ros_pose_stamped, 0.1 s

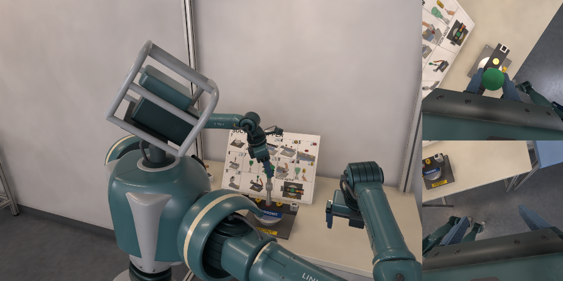R 398 -300 1103, 34 18 -92, 47 -88 1, 110. L 520 115 1056, 27 -21 -94, -64 -77 -1, 40. Base. Camera -257 -634 1644, 52 76 -39, 81 -59 -6
right_pose: {position: {x: 0.3980, y: -0.3001, z: 1.1033}, orientation: {x: -0.951, y: -0.237, z: -0.192, w: 0.045}}
right_gripper: {position: 0.1100}
left_pose: {position: {x: 0.5201, y: 0.1148, z: 1.0559}, orientation: {x: 0.925, y: -0.337, z: 0.164, w: 0.054}}
left_gripper: {position: 0.0401}
base: {forward: 0.0000, left: 0.0000, turn_left: 0.000}

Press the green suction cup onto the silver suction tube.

right_pose: {position: {x: 0.3985, y: -0.2999, z: 1.1037}, orientation: {x: -0.951, y: -0.237, z: -0.192, w: 0.045}}
left_pose: {position: {x: 0.5192, y: 0.1153, z: 1.0579}, orientation: {x: 0.926, y: -0.337, z: 0.159, w: 0.057}}
left_gripper: {position: 0.0301}
